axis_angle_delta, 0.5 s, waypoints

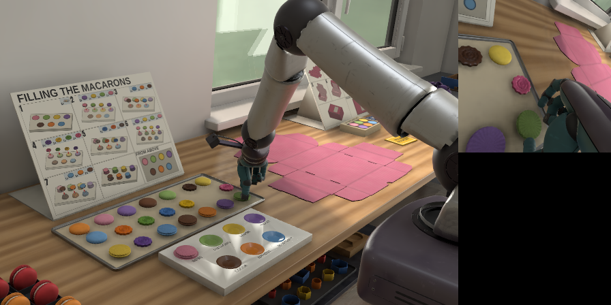R 639 -246 18, 0 0 -100, 63 -78 0, 31, tips 16 15 108, 16 80 109, 6 43 74, -10 40 66, -21 39 59. Camera -111 797 599, 57 -74 -34, -77 -63 7

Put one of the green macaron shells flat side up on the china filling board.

position: 0.0 0.2 -1.2; gripper: 3.1; thumb: 0.1 0.1 0.0; index: 0.0 0.0 0.0; middle: 0.0 0.0 0.0; ring: 0.0 0.0 -0.1; little: 0.0 0.0 0.0
